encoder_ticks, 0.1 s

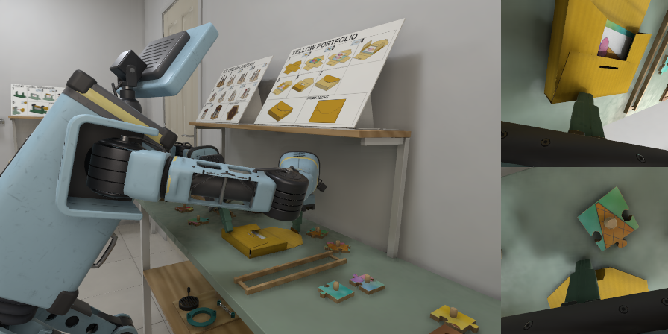R joints 112 25 -76 75 -103 95 -131, 618 -154 17, 1 0 -100, -1 -100 0, 0. L joints 114 16 -89 114 76 -56 99, 393 -113 42, 0 -59 -81, 0 -81 59, 0. Torso joints 305. Base. Camera -9 -869 355, 52 84 -15, 85 -53 3
3321,2327,1181,2897,877,3129,555,0,3345,2234,1033,3346,2907,1405,3174,0,305,0,0,2048

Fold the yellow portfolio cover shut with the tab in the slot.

3328,2329,1185,2903,886,3142,558,0,3341,2230,1025,3340,2901,1403,3175,0,304,0,0,2048
